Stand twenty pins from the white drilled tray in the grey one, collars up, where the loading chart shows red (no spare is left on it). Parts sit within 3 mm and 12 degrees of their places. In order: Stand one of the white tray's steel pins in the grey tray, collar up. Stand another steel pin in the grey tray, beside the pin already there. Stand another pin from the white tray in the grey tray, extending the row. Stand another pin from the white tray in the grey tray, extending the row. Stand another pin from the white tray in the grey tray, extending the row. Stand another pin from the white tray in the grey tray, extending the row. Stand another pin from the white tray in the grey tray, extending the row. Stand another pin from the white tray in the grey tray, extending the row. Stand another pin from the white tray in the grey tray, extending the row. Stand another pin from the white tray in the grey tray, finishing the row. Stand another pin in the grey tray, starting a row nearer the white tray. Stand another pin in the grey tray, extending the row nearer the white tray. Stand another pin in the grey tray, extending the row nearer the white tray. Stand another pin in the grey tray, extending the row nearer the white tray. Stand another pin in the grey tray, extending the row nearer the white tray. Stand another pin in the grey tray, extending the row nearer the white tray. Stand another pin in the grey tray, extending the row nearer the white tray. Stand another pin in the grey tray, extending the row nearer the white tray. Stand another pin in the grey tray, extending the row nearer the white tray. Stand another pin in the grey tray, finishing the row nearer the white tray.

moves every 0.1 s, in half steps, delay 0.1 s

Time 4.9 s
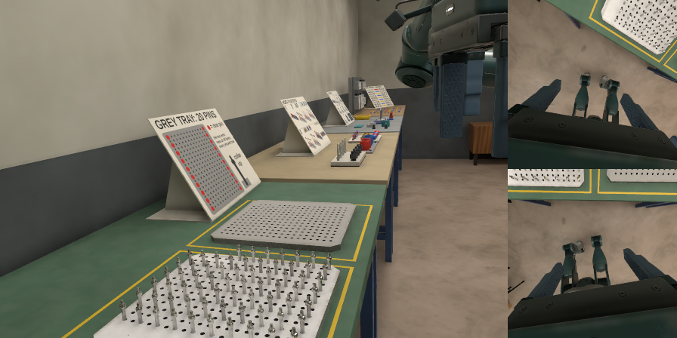C511 R575513401500600500513500599110e589491466 L548515338500600500513500599110e565478267

hold
B504498501
B515495505
B529490509
B541485513
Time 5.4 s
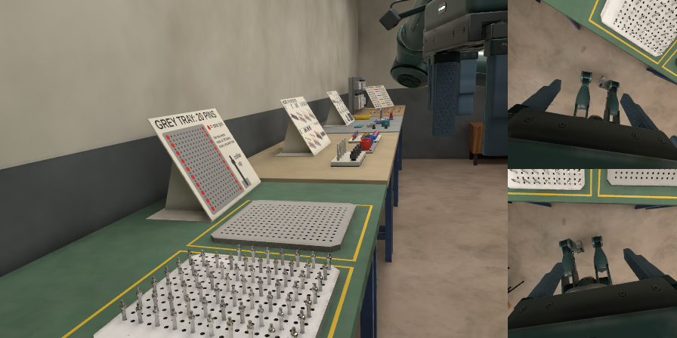C511 R569512402499600500512500599110e582491468 L543514339500600500511500599110e561478269

B550482516
B553481517
B551482516
B544485514
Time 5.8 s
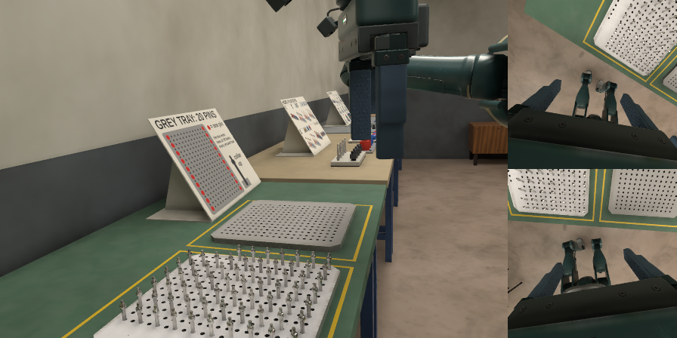C511 R544513409500600500507500600110e555491476 L521515345500600500506500600110e544478275

B534488511
B521492507
hold
hold
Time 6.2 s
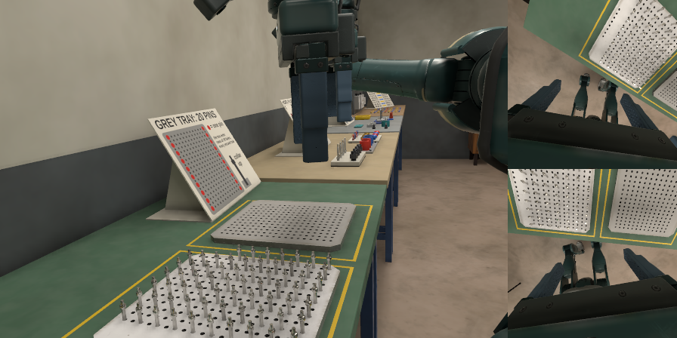C511 R533513412500600500504500600110e542491479 L511515347500600500504500600110e535478278

hold
hold
hold
hold
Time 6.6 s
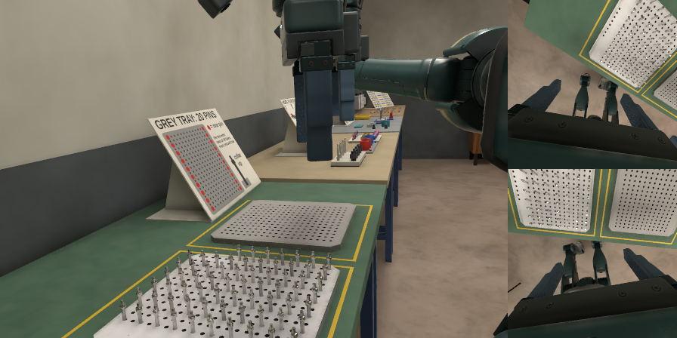C511 R534513412500600500504500600110e542491478 L512515347500600500504500600110e536478277

hold
R493506501500502500460
R481514503500504500460e507496507
R469526507500506500460e515490516
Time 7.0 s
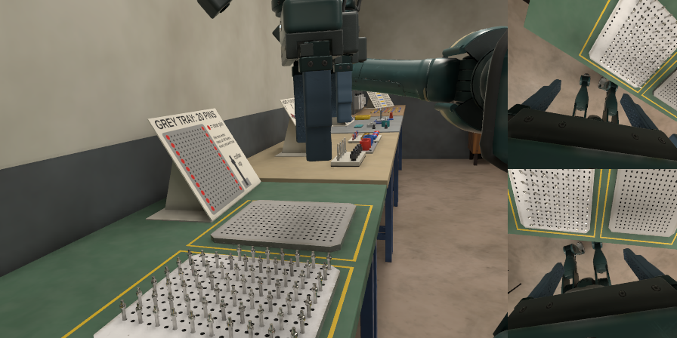C511 R533514412500600500506500600105e542492478 L512515347500600500504500600110e536478278

R457536510500508500460e518484516
R444544513500512500460e518482516
R429550517500514500460e514484512
R420556519499514501460e503502503
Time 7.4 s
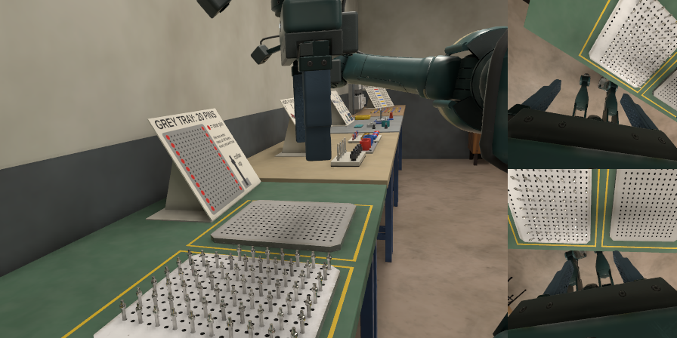C511 R519524415501600500514500599065e546488482 L512515347500600500504500600110e536478278

R419560518500516503460e493522498
R419564518501516501465e485528489
R420564516500514500500e482526484
R424564515499516501500e482528484
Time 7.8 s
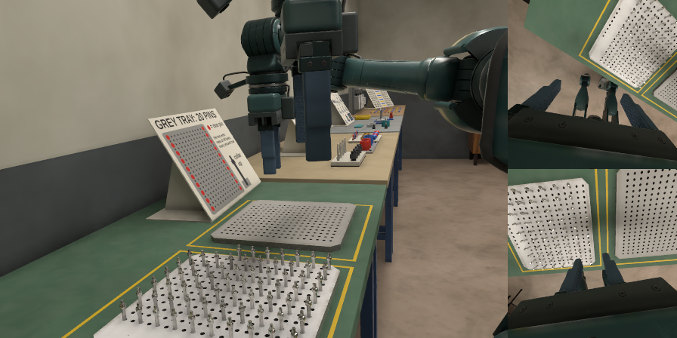C511 R503536418500600500525500597033e544492481 L512515347500600500504500600110e536478278

R433566513500516503500
R449572509501514501500
R463574507500512500500
R476566503
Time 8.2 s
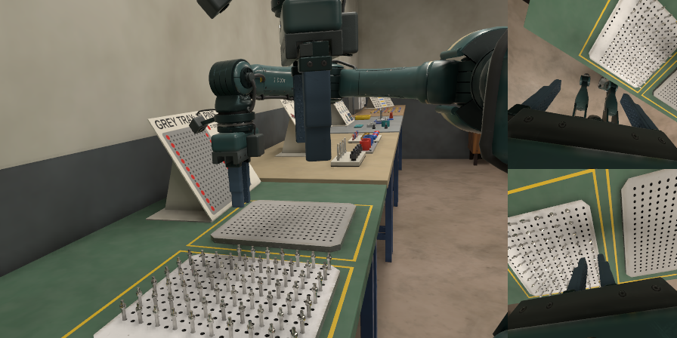C511 R489553421501600500536499593021e540500476 L512515347500600500504500600110e536478278

R487552501
R494540500e499528499 Le500500500
R500530500
R503522500
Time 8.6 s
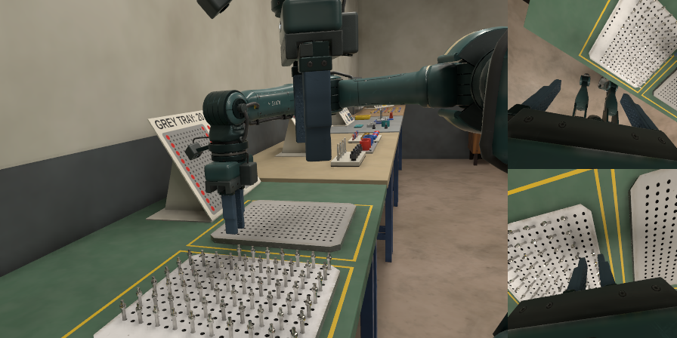C511 R488563422500600500537500593021e539506476 L512515347500600500504500600110e536478278

R503516500
hold
hold
hold
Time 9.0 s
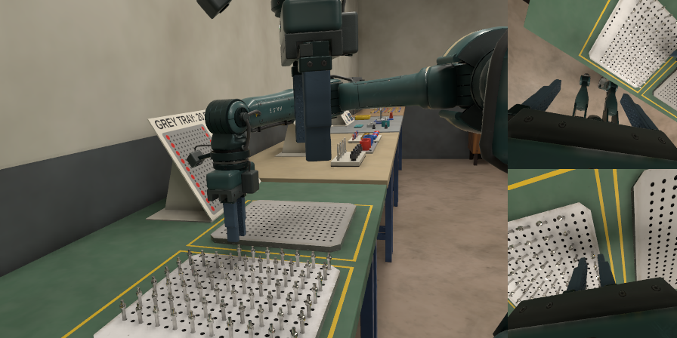C511 R488565422500600500537500593021e540507476 L512515347500600500504500600110e536478278

R503524500
R503546500500500500495
R501540501
R500520500
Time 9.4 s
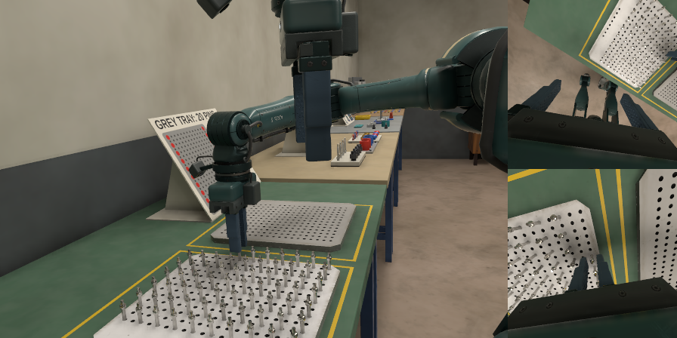C511 R488571422500600500537500593015e540509476 L512515347500600500504500600110e536478278

R500508500
hold
hold
R500500500500500500485
hold
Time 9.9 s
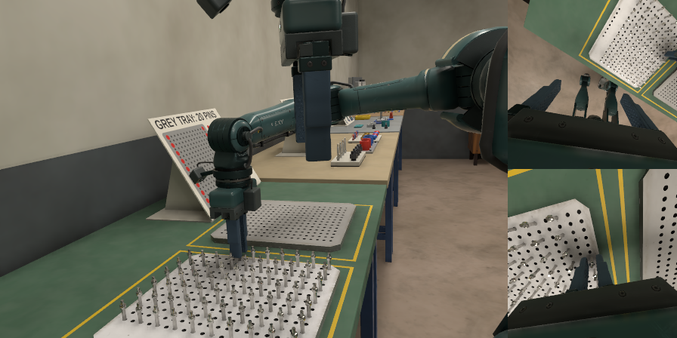C511 R488573422500600500537500593016e540510476 L512515347500600500504500600110e536478278

hold
hold
hold
hold
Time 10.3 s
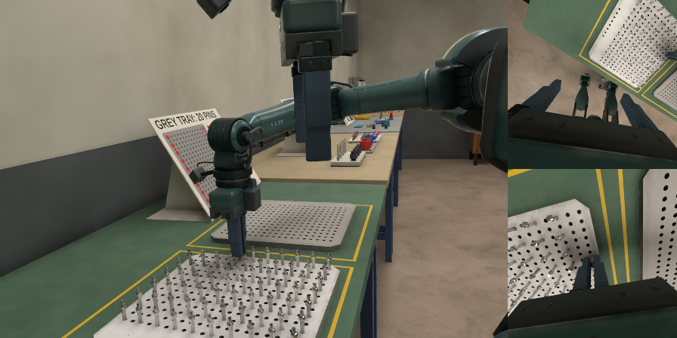C511 R488573422500600500537500593007e540510476 L512515347500600500504500600110e536478278

R501486499
R503472500
R500458503
R500450508
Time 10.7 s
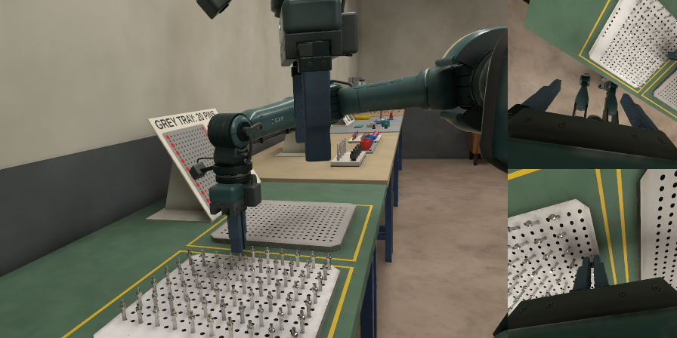C511 R489569422500600500537500593007e540508476 L512515347500600500504500600110e536478278

R503454527
R505464547
R508478571
R510488591
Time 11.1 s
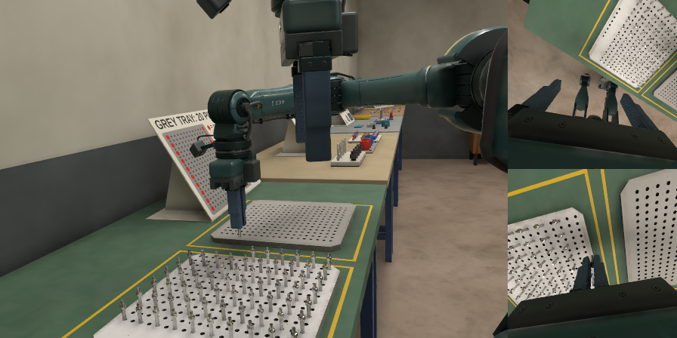C511 R489560430500600500537500593007e545504483 L512515347500600500504500600110e536478278

R509494598
R507498599
R507498602
R509498601
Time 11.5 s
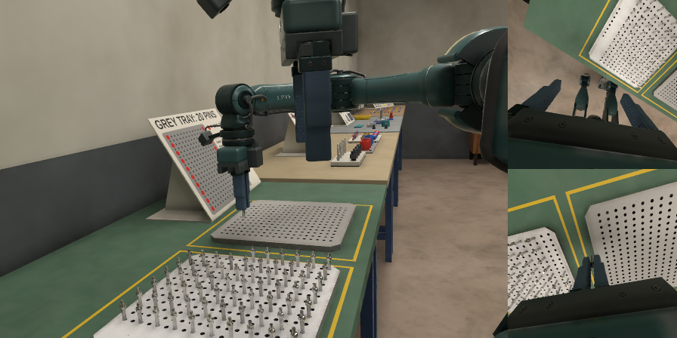C511 R491558452500600500537500593007e556504493 L512515347500600500504500600110e536478278

R511500601
R510502602e546494529
R511502607e541492524
R513502605
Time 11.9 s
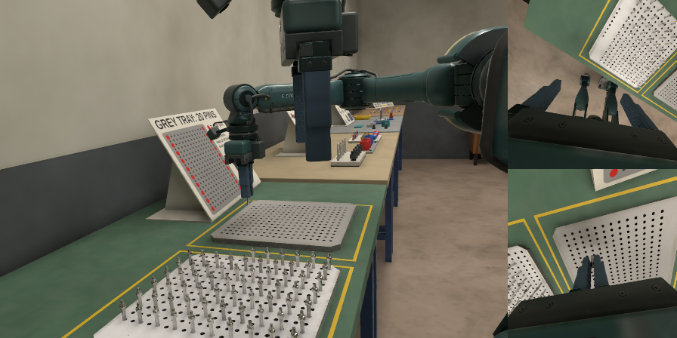C511 R493558475500600500537500593007e566503499 L512515347500600500504500600110e536478278

R512506608
R511510607
R513514602
R513518594
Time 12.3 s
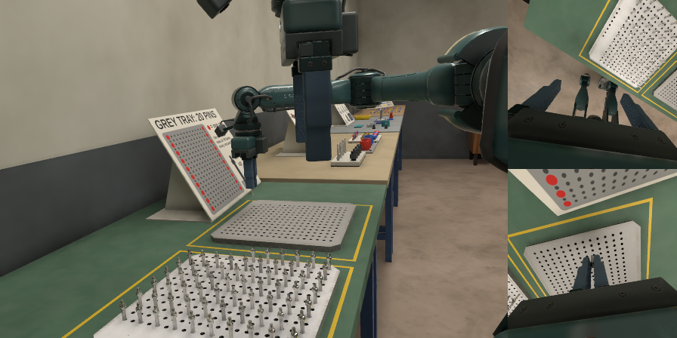C511 R496560498500600500537500593007e571504502 L512515347500600500504500600110e536478278

R508528571501498501500
R505536547
R503534521
R501526504
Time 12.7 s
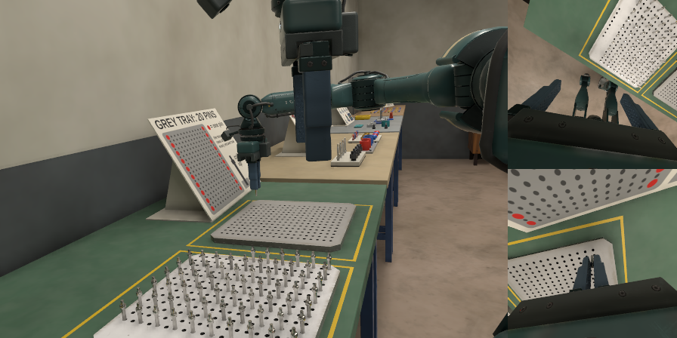C511 R498567512500600500536500593007e572506503 L512515347500600500504500600110e536478278

R499514499
R499508499
hold
hold
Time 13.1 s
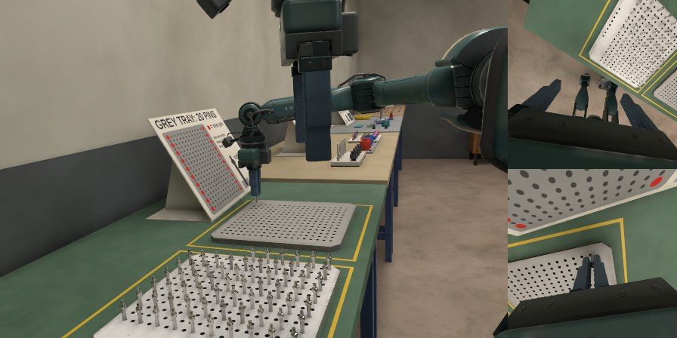C511 R498570512500600500536500593007e572507502 L512515347500600500504500600110e536478278

hold
R497502497
R496504496
R497508497
R499510499
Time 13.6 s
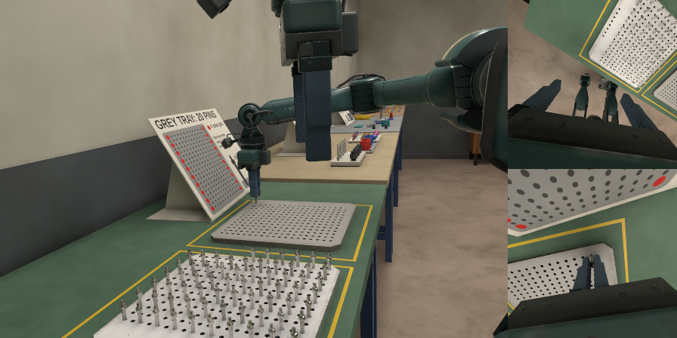C511 R497570512500600500536500593007e571507502 L512515347500600500504500600110e536478278

R500508500
R500508500
hold
hold
R500500500
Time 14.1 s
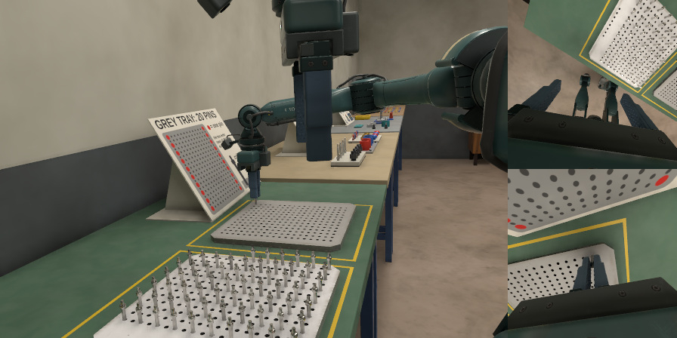C511 R497571512499600500536500593007e571507502 L512515347500600500504500600110e536478278

R500494500
R500492500
R500492500
hold
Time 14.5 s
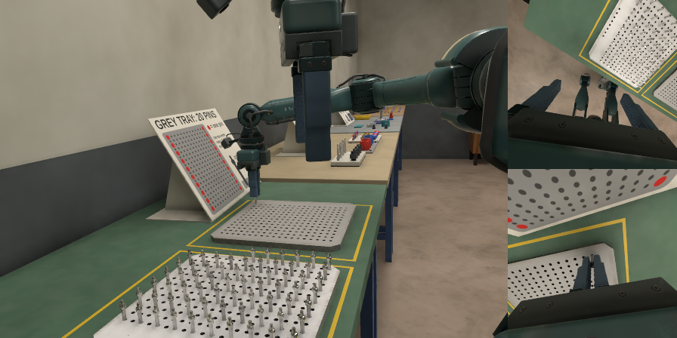C511 R497569512500600500536500593007e571507502 L512515347500600500504500600110e536478278

hold
hold
R501502499
R501506499
R501510499
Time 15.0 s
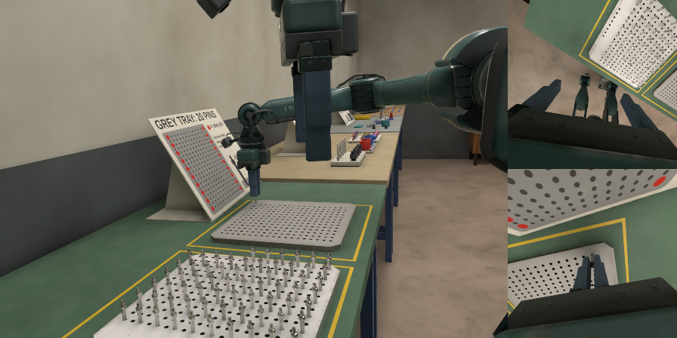C511 R497570511500600500536500593007e571507502 L512515347500600500504500600110e536478278

R499510499
R499508499
hold
R500502500
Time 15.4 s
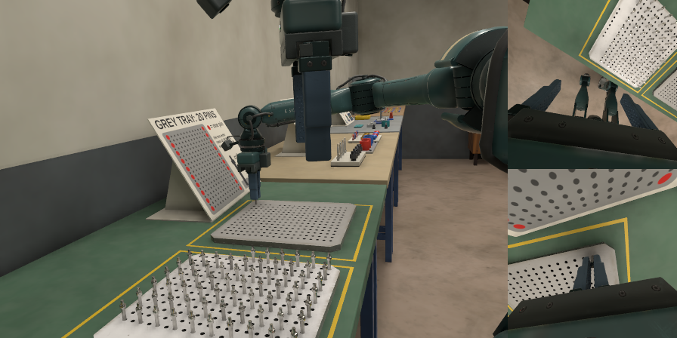C511 R497572511500600500536500593007e571507502 L512515347500600500504500600110e536478278

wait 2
R500504500
R500508500500500500515
R500508500500500500513
hold
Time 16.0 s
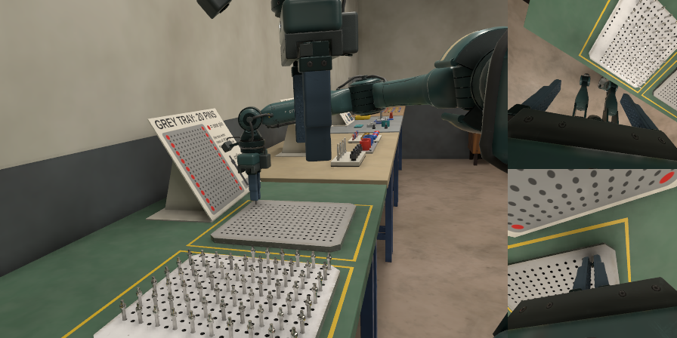C511 R497573511500600500536500593017e571508502 L512515347500600500504500600110e536478278

hold
hold
hold
R499484501
R500470500
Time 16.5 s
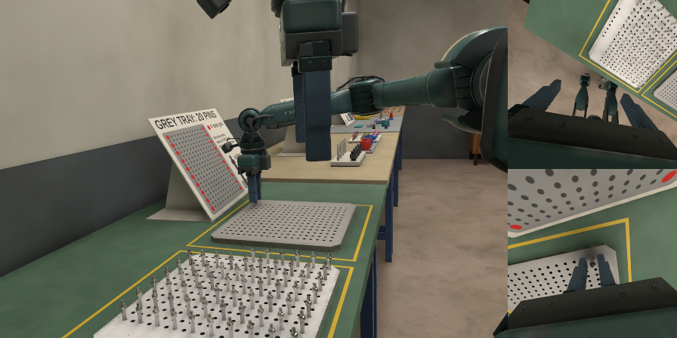C511 R497572511499600500536500593020e571508502 L512515347500600500504500600110e536478278

R500466492
R499466482
R499474457
R497484432e501488501
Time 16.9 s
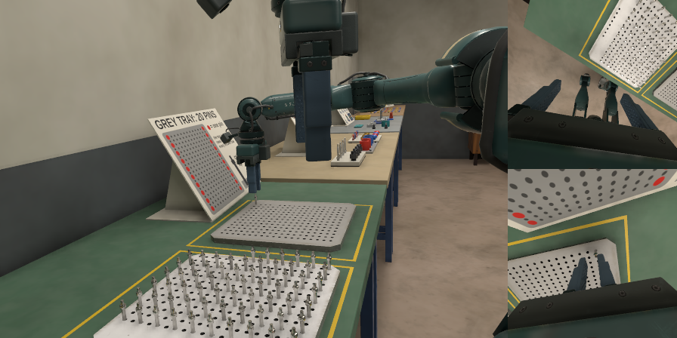C511 R497565506499600500536500593020e572506503 L512515347500600500504500600110e536478278

R497494411
R496498398
R497500394
R499500392
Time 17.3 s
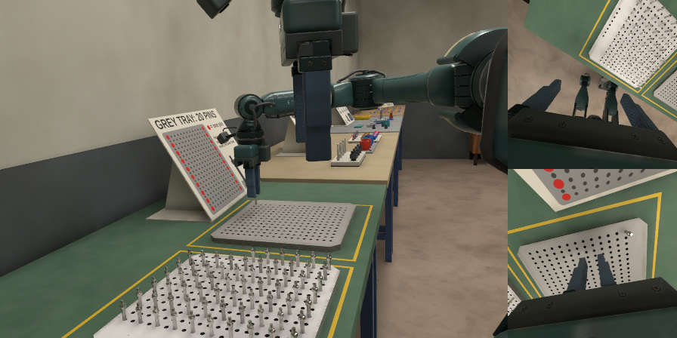C511 R496564485499600501536500593020e570505501 L512515347500600500504500600110e536478278

R497498394
R496498392
R496500392499502499500
R497502394
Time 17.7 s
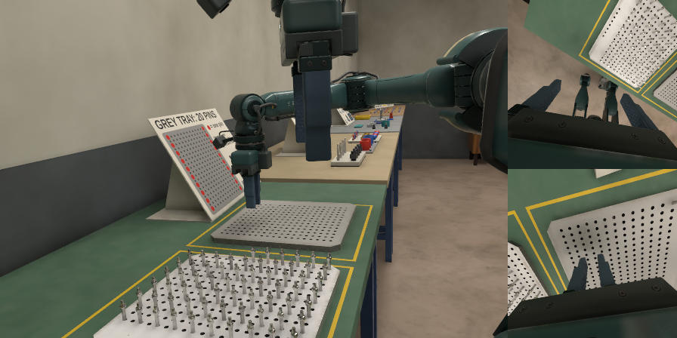C511 R496564461500600500537500593020e562506497 L512515347500600500504500600110e536478278

R497500394e455500468
R497500397e453498464
R499500398e452500460
R500500397e447498451
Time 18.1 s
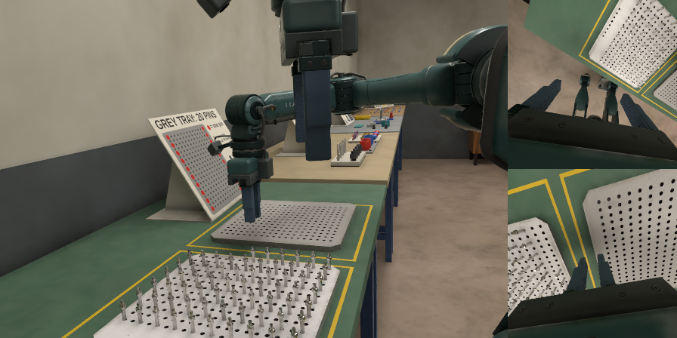C511 R496564437500600500537500593020e550506488 L512515347500600500504500600110e536477277

R498500407e452504451
R498502421e461506454
R498508448e476504471
R497512473
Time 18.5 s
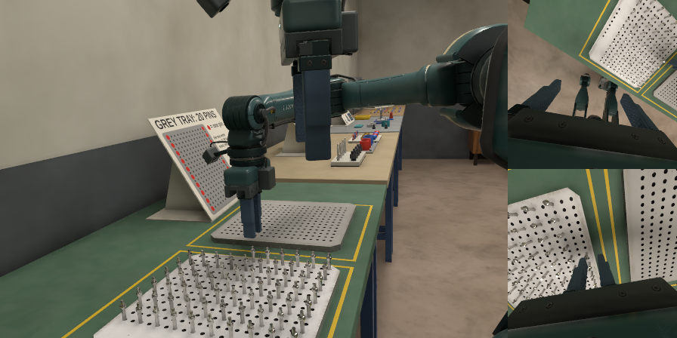C511 R495564420500600500537500593020e542506479 L512515347500600500504500600110e536477277

R498510491
R499506499
hold
hold
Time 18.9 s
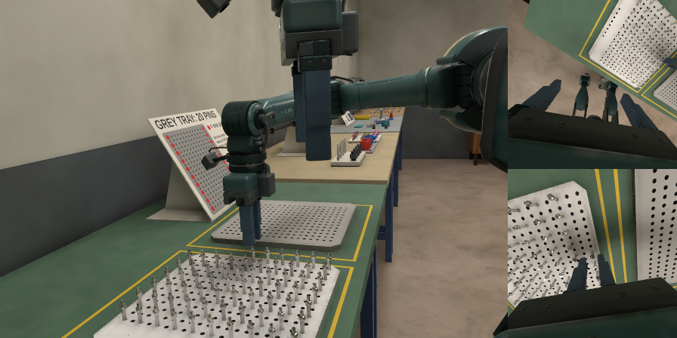C511 R495566419500600500537500593020e541507478 L512515347500600500504500600110e536478278

hold
R499516499
R499532499500500500495
R499530499
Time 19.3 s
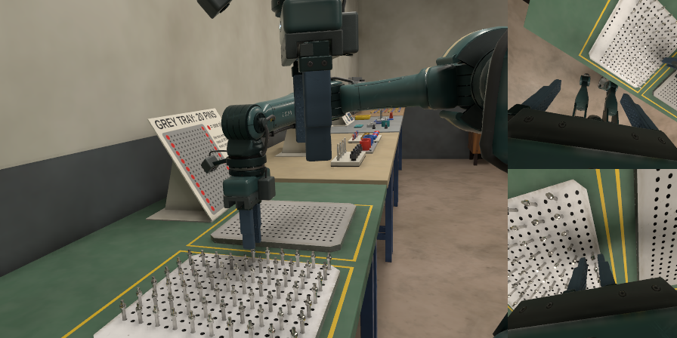C511 R495570419500600500537500593016e541509477 L512515347500600500504500600110e536478278

R499520501
hold
R500502500
R500500500500500500485
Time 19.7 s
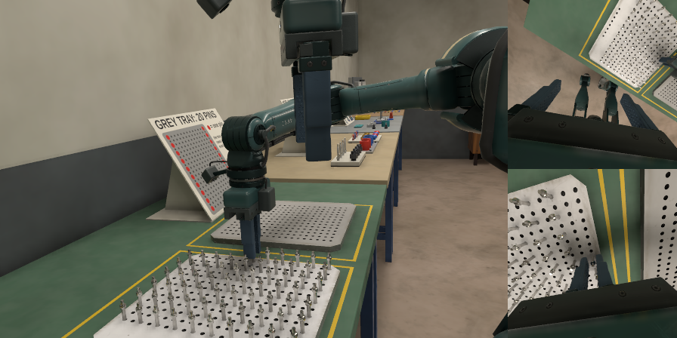C511 R495572419500600500537500593015e541510477 L512515347500600500504500600110e536478278

hold
hold
hold
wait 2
R500488500
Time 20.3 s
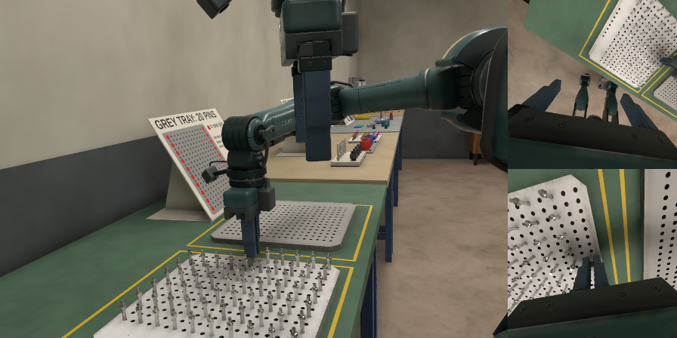C511 R495572419500600500537500593007e541510477 L512515347500600500504500600110e536478278

R501472501
R501456504
R501448510
R503456527
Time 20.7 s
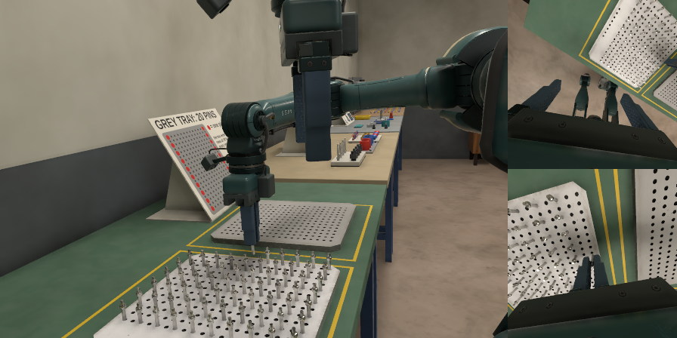C511 R495564420500600500537500593007e541506479 L512515347500600500504500600110e536478278

R506468548
R510480570
R510488588
R511496598
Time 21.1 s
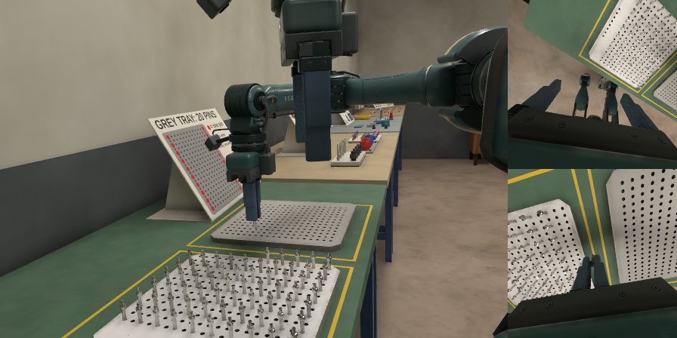C511 R497558435500600500537500593007e550504488 L512515347500600500504500600110e536478278

R511500601
R509500601
R509498601
R511500601
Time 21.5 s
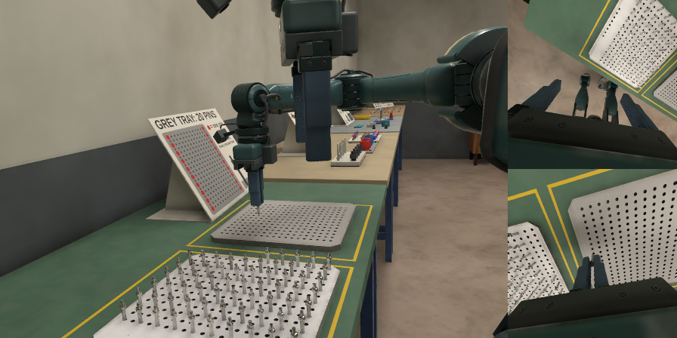C511 R499558457500600500537500593007e562504497 L512515347500600500504500600110e536478278

R511502604e551492529
R510502602
R508500604
R511504604500498500500
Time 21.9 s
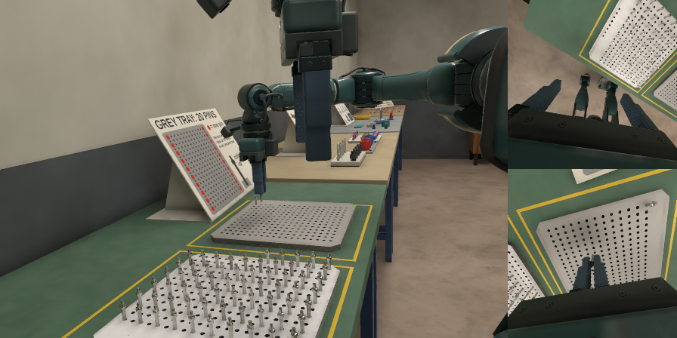C511 R501558480500600500537500593007e573503503 L512515347500600500504500600110e536478277

R513506602
R509508598
R506514592
R506528568
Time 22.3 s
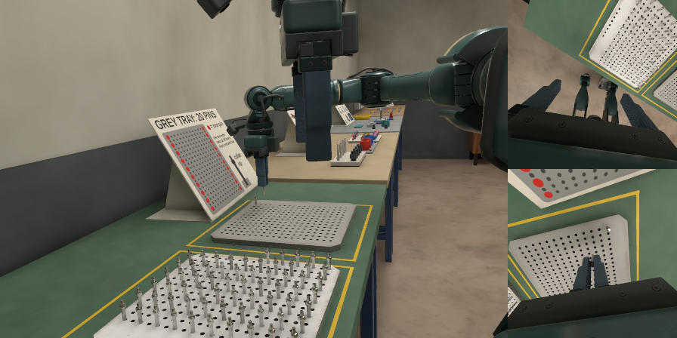C511 R503560500500600499536501593007e577504505 L512515347500600500504500600110e536478277

R505540544
R502536523
R498526507
R499514499
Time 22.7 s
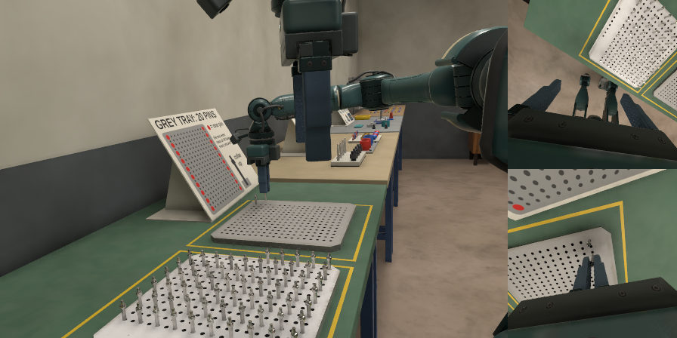C511 R504568509500600500536500593007e578506505 L512515347500600500504500600110e536478278

R500506500
R500502500
hold
hold
hold
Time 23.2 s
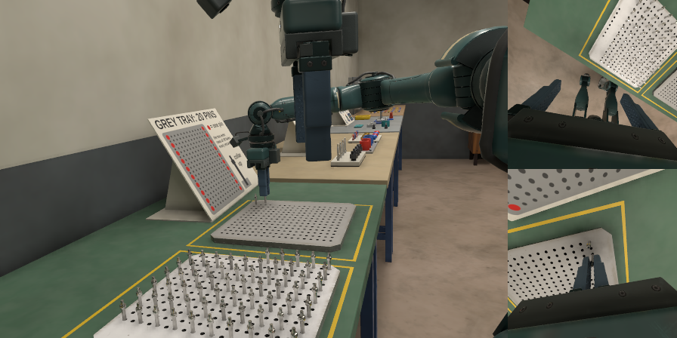C511 R504569509500600500536500593007e578506505 L512515347500600500504500600110e536478278

hold
R500502500
R500504500
R500508500
R497510500
R499508501
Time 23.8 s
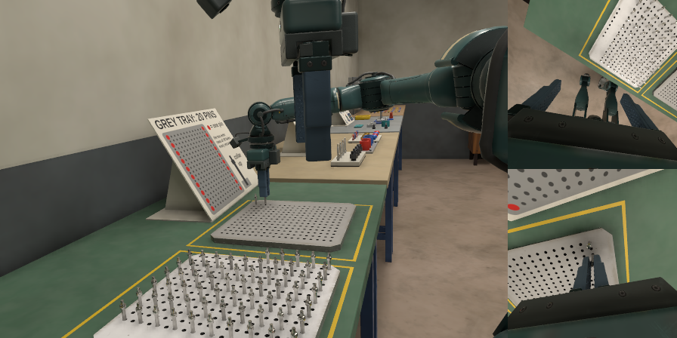C511 R503570509500600500536500593007e578506505 L512515347500600500504500600110e536478278

R500504500
hold
hold
R500506500
